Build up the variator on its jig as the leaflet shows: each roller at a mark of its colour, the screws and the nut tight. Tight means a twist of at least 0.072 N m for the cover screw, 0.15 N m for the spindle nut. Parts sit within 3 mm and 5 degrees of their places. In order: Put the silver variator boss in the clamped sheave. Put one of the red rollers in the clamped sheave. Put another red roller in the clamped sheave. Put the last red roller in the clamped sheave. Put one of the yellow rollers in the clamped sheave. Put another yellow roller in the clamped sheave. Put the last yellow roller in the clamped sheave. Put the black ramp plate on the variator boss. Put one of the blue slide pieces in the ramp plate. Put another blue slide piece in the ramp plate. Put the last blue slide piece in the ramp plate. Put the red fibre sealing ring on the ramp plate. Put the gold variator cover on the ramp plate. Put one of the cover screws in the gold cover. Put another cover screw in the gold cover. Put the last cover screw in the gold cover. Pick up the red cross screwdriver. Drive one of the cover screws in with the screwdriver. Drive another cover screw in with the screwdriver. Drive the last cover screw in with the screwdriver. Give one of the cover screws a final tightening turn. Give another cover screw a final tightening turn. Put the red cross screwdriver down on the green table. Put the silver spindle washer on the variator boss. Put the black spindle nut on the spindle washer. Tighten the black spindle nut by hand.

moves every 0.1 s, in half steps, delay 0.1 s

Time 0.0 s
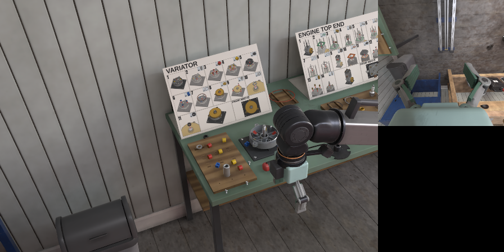C538 R540707432500600500533500406096e563657438

hold
R500496500
R500484500e500484500
R500468500e500468500
R500450500e501450497
R500442500e500442500
R500436500e499438498
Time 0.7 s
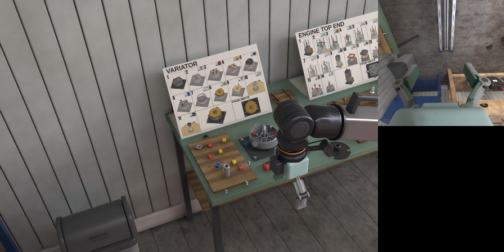C538 R540702433500600500533500406096e563653438

R500440500e500440500
R500446500e500446500
R500450500e500450500
R500452500e500452500
R500452500e500452500
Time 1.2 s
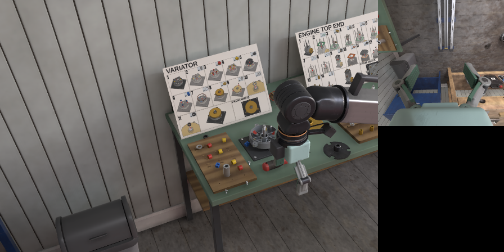C538 R540689432500600500533500406096e563639438

R500452500e500452500
R500452500e500452500
R500454500e500454500
R500462500e500460500
hold
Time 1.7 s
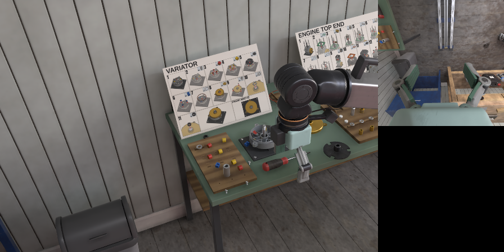C538 R540680433500600500533500406096e563630438

hold
hold
hold
hold
hold
hold
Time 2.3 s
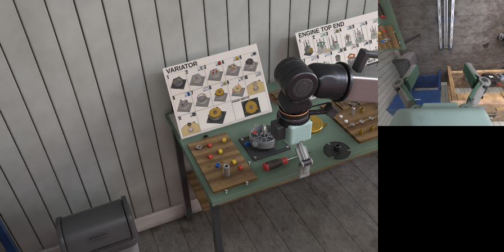C538 R540677432500600500533500406096e563628438

B502500500
B508500500
B518500500
B529500500
B539500500
B547500501
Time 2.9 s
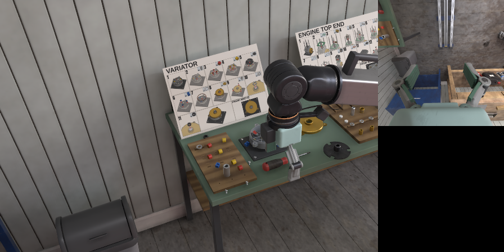C538 R532677430500600500533500406096e557628436

B555500501
B561500501
B567500500
B570500501
B572500501
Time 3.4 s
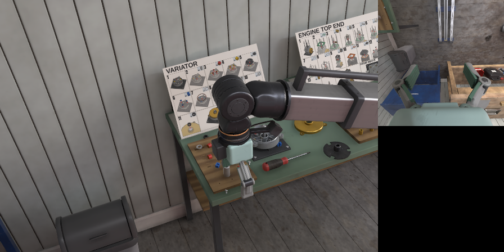C538 R504677419500600500533500406096e531628426

B573500501
B573499500
B570499500
B566500501
B560500501
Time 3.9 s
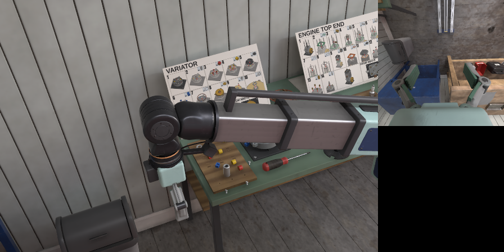C538 R466677406500600500534500406096e489627411

B554500501
B546500500
B538499500
B528499500
B518500500
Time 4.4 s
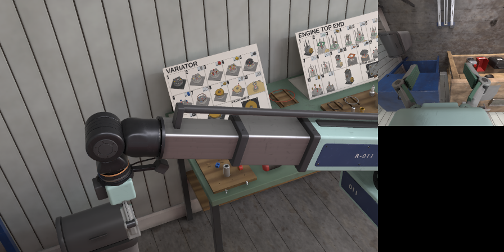C538 R446677399500600500534500406096e471627404

hold
hold
hold
hold
hold
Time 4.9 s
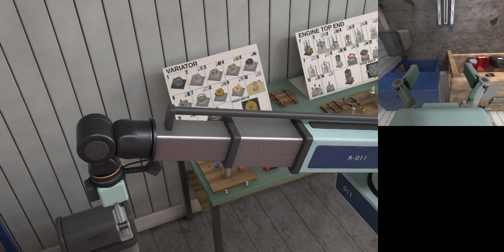C538 R444677398500600500534500406096e467627403

hold
hold
R500490500500500500460
R503482505500500500460
R515486531500506500460
R528502562500512500460
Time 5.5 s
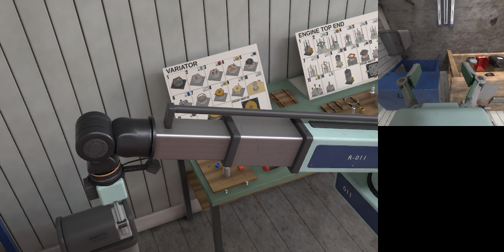C538 R444675398500600500534500406078e467626403

R545526596500520500469
R553544614500526500500
R557562621500532500500
R557570621500536500500
R557576621500540500500
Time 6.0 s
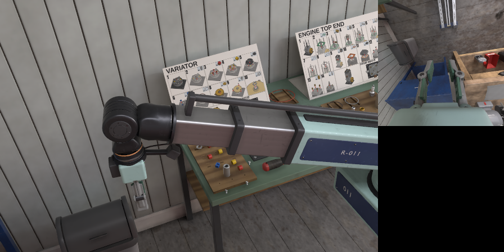C538 R453683419500600500517500402035e475631419

R556576620502542499500
R555580618502544499500
R552580617502546499500
R554582616500548500500
R554582616501548502500
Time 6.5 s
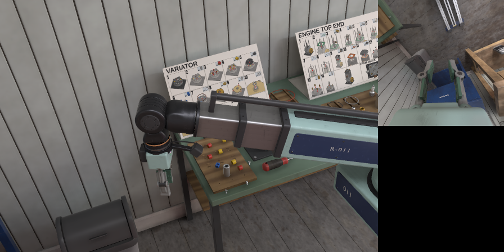C538 R465701447500600499482499402035e490649445

R554584616503548501500
R553584614502548499500
R551584615502550499500
R553584614500550500500
R554584616502548499500
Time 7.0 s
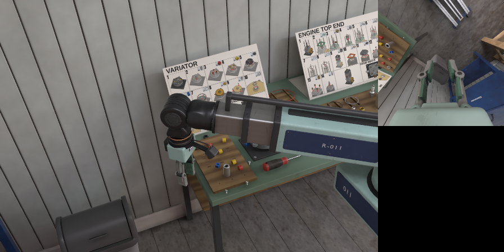C538 R475717469500600499452500412035e498661461

R553584614502548499500
R553584614502546499500
R553584614500546500500
R554584616500544500500
R554582616502542499500
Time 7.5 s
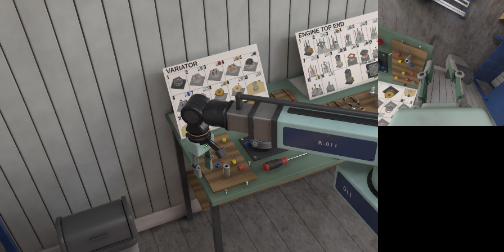C538 R486735493500600499425499434035e508676481

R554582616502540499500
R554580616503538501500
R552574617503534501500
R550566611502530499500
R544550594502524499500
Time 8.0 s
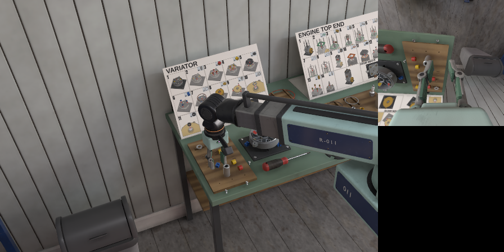C538 R497752518500600500409499458035e517690501

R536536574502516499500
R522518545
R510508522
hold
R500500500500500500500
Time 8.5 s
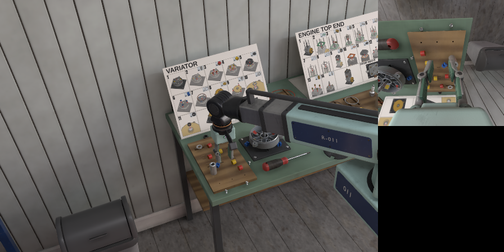C538 R503758530500600500406500466035e521697514

hold
hold
R474508506
R451516513
R435522516
R439520516
